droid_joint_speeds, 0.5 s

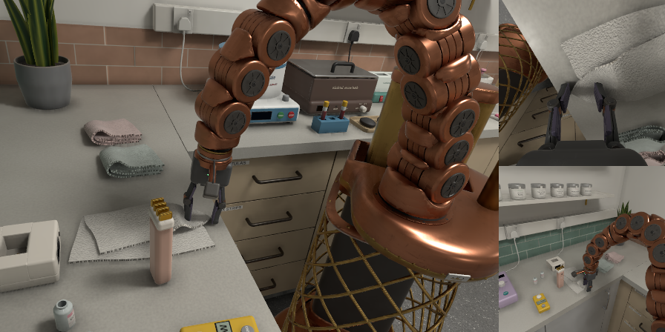R joints 45 9 12 27 -34 14 -62, 341 -401 20, 4 -8 -100, 48 -87 9, 43. Torso joints 584. Camera 862 -147 472, -83 -27 -49, -38 92 13

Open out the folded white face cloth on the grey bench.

[-0.03, 0.01, 0.02, -0.03, 0.00, 0.02, -0.04, 0.78, 0.000]
